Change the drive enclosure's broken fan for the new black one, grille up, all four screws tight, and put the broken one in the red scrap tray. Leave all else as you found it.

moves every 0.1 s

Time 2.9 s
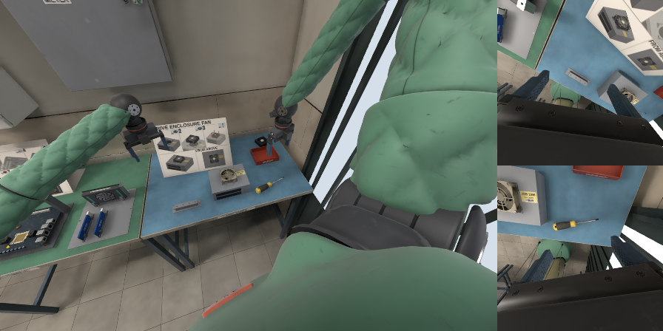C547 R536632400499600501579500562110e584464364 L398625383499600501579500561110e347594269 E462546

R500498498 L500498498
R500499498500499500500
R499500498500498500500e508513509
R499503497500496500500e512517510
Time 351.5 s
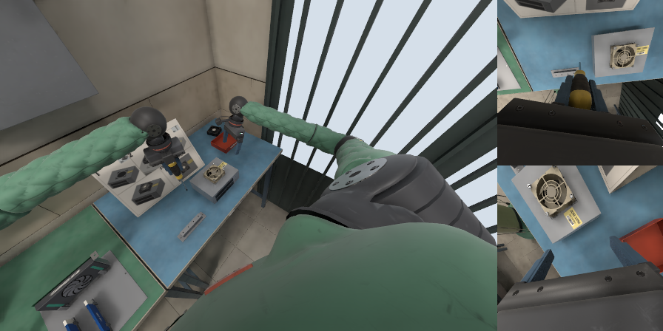C550 R478653405476595479444504583105e606621371 L432627346500600502583499556029e341589262 E462550

R491495487503516494500 L485500470500506500500e485498476
R491495486503516495500 L484500470500506500500
R491495486503516495500 L485499470500506500500
R491494486503516494500 L485499469500506500500
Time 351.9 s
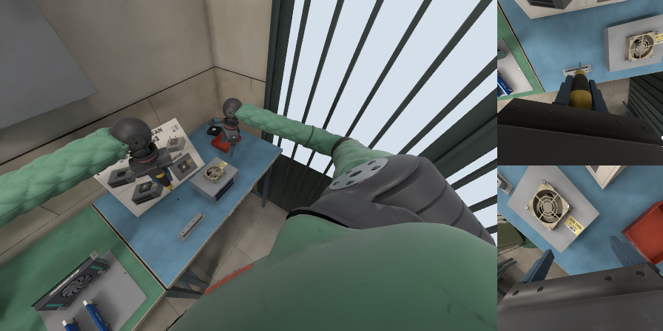C550 R474651400480597489466503594105e603623371 L426627334500600502588499548029e334588251 E462550

R491495485502516494500 L486500471500505500500
R492496485502515495500 L488501476500504500500
R492496486503516495500 L492504484500503500500
R492495486503516495500 L497508491
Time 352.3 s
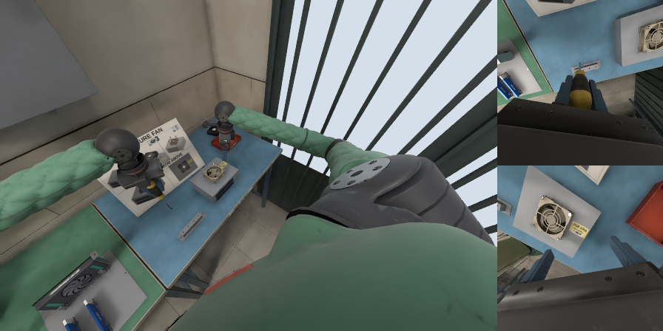C550 R470649395486599497489502599105e598626372 L422629326501600502590499543029e330588241 E462550

R491497486502516495500e480504506 L499508496
R491500486501516495500e483496510 L500505498
R490502485500517496500e485493512
R490504484499517497500e486495510 L500500498500501500500
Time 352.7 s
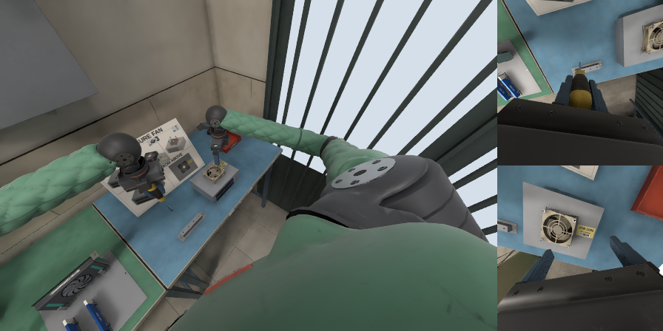C550 R466650389492600501514501599105e592625375 L422631326500600502590499543029e330589239 E462550

R490505484499516498500
R490505484499516498500e484503504 L500498499500500500500
R490505484500517498500e484499507
R490504486500516498500e483501505
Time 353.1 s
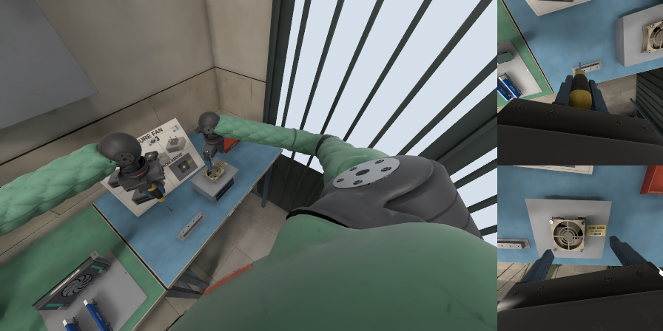C550 R462653383496600501538500592105e588625378 L422631326500600502591499542029e330589240 E462550

R491505486499515498500e484502504
R491504487499514498500e486497507
R493503489499511499500
R495502491500508499500
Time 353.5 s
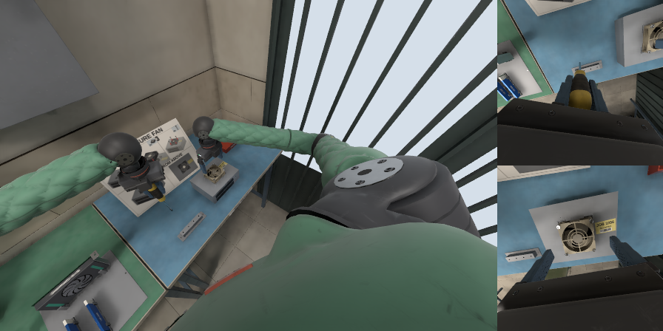C550 R458656378498600501555500584105e583625379 L422632326500600502591499542029e330589240 E462550

R497502493500506499500e491501502
R498500496
R499498498500501500500e495496504
R500499498
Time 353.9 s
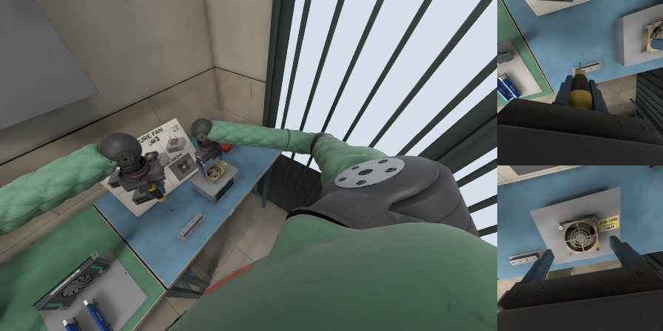C550 R458656377499600501558500581105e582624380 L422632326500600502591499542029e330589240 E462550

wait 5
R500498499
hold
hold
hold
R500501499e496497498 Le501497499
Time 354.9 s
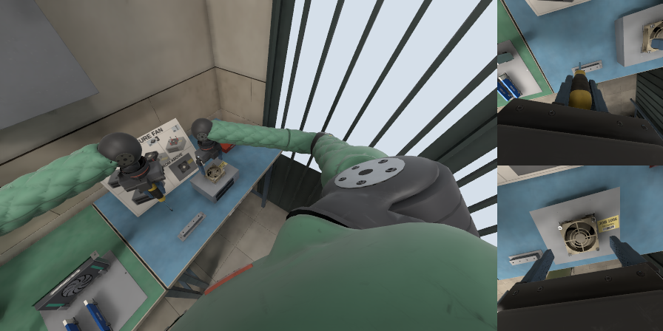C550 R458656377499600501558500581105e582624380 L422632326500600502591499542029e330589240 E462550

R500504499
R500509498
R500514497
R500513499
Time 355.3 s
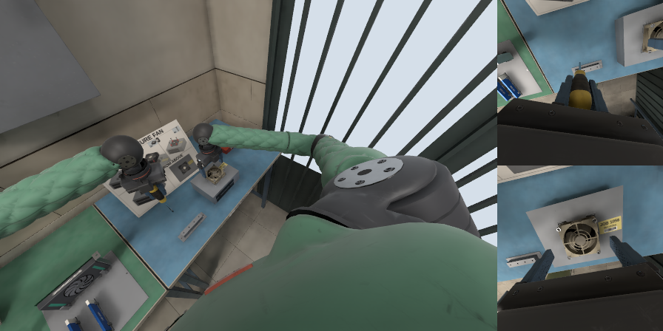C550 R458663377499600501558500581105e583626379 L422634326500600502591499542029e330590239 E462550

R500513499
R500514498
R500514498
R500514498
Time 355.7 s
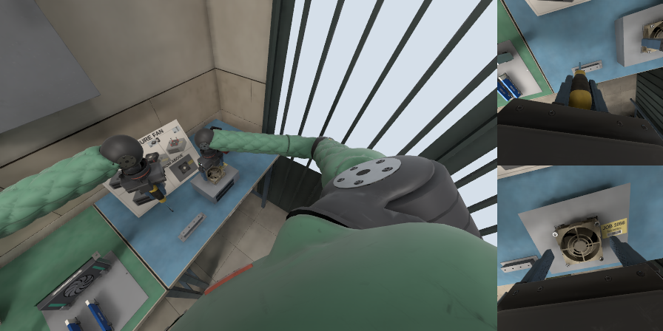C550 R458669377499600501558500581105e584628377 L422634326500600502591499542029e331590239 E462550

R500513498
R500509499
R500506499
hold
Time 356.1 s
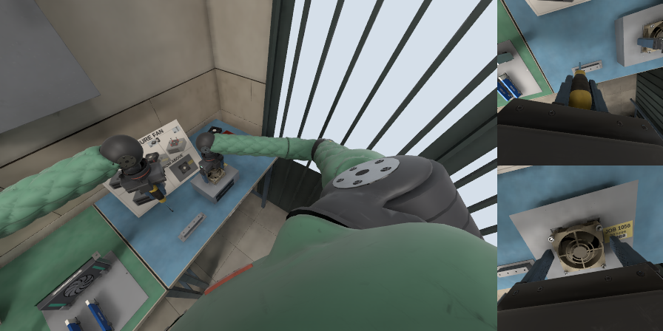C550 R458674378499600501558500581105e584629376 L422634326500600502591499542029e330590239 E462550

hold
R500498499500501500460
R500499499500501500460
R500499499500500500460
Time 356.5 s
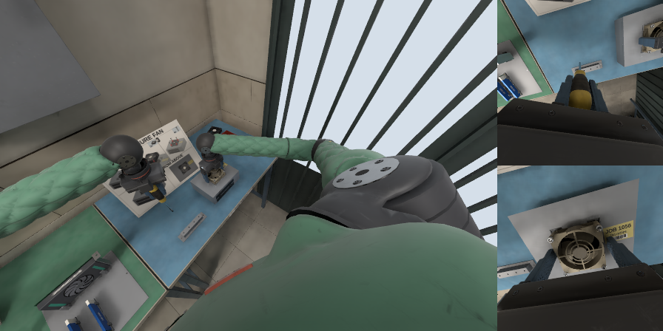C550 R458674378499600500559500581084e584629376 L422634326500600502591499542029e330590239 E462550

R500498498500500500460
R500498499500500500490
R500498499500500500490
R500498499500500500490
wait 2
R500499498
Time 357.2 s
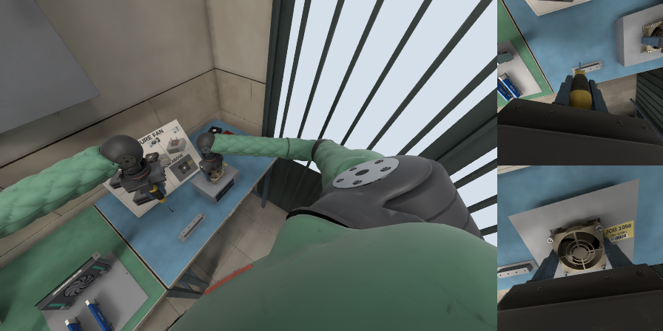C550 R458674378499600500559501581079e584629376 L422634326500600502591499542029e331590239 E462550

hold
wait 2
R500498499
R500496499
R500495498
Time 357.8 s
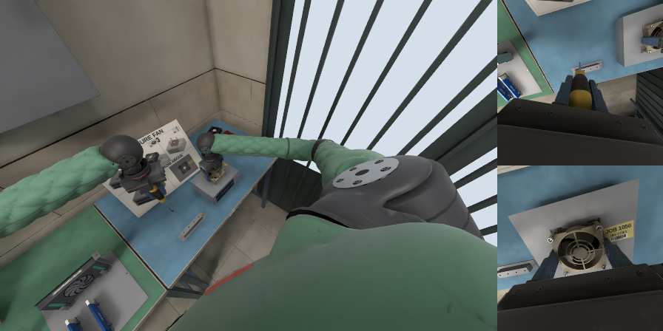C550 R458674378499600500559501581079e584629376 L422634326500600502591499542029e330590239 E462550

R500494498
R500494499
R499493499
R500498499501500500500
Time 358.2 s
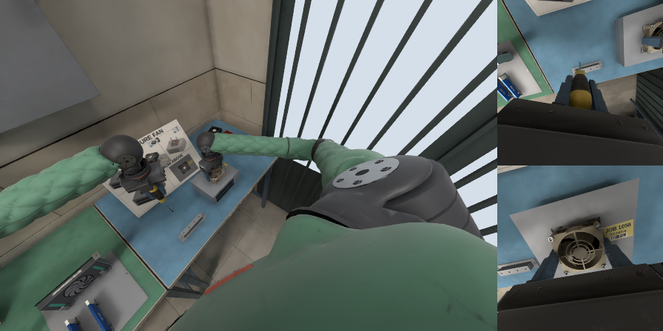C550 R458673377499600499559501581079e584629376 L422634326500600502591499542029e331590239 E462550

hold
hold
hold
hold
hold
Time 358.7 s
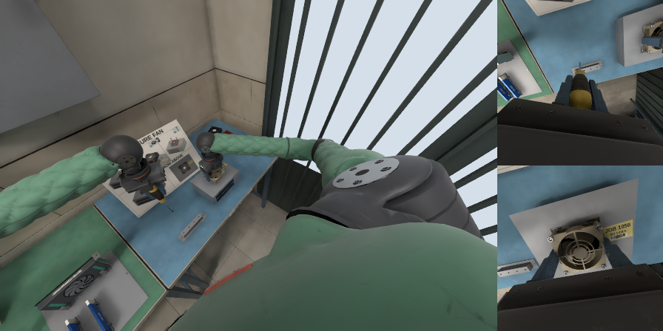C550 R458673377499600500559501581079e584629376 L422634326500600502591499542029e330590239 E462550

R499497499501500500500
hold
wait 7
R500498499
R500500499
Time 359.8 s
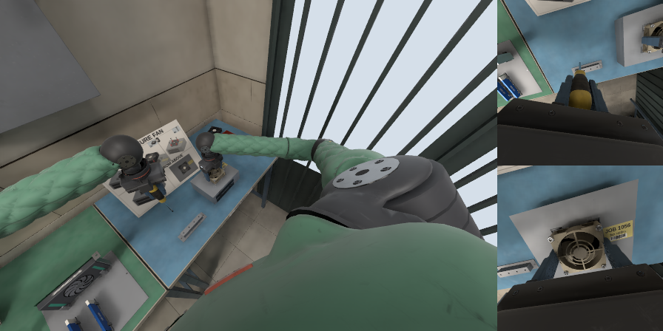C550 R458674378499600500559500581079e584629376 L422634326500600502591499542029e330590239 E462550

R500501498
R500501498
hold
R500499499500500500519
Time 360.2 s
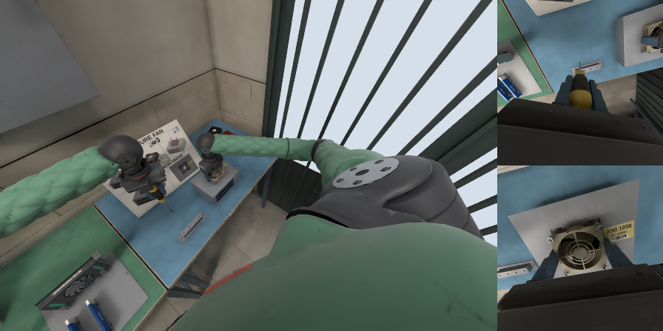C550 R458674377499600500559500581079e584629376 L422634326500600502591499542029e331590239 E462550

hold
hold
hold
hold
R500496498
